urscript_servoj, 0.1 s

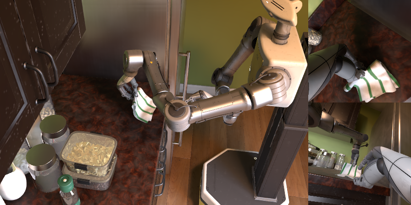R joints 23 9 -88 109 -77 -92 100, 412 104 962, 86 27 -43, 49 -22 85, 15, tips 15 29 134, 16 73 136, 7 47 80, -11 43 71. L joints 70 36 -55 92 68 -95 55, 680 98 996, -43 6 -90, -89 13 43, 0, tips 17 -41 134, 26 -53 135, 6 -53 136, -11 -51 132. Torso joints 732. Camera 415 1296 2099, 10 -72 -69, -99 -14 1
servoj([0.4096, 0.1658, -1.5304, 1.9088, -1.3491, -1.6042, 1.7448]) # right
rq_move(218) # right
set_thumb([0.015, 0.029, 0.134]) # right
set_index([0.016, 0.073, 0.136]) # right
set_middle([0.007, 0.047, 0.080]) # right
set_ring([-0.011, 0.043, 0.071]) # right
servoj([1.2175, 0.6353, -0.9566, 1.6028, 1.1914, -1.6613, 0.9561]) # left
rq_move(255) # left
set_thumb([0.017, -0.041, 0.134]) # left
set_index([0.026, -0.053, 0.135]) # left
set_middle([0.006, -0.053, 0.136]) # left
set_ring([-0.011, -0.051, 0.132]) # left
set_torso([0.732])

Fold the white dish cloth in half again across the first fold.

servoj([0.4098, 0.1667, -1.5305, 1.9096, -1.3486, -1.6033, 1.7453]) # right
rq_move(217) # right
set_middle([0.007, 0.046, 0.080]) # right
servoj([1.2582, 0.5436, -0.9882, 1.3617, 1.2200, -1.6406, 0.8335]) # left
set_thumb([0.023, -0.084, 0.109]) # left
set_index([0.017, -0.027, 0.121]) # left
set_middle([0.005, -0.038, 0.127]) # left
set_ring([-0.011, -0.052, 0.131]) # left
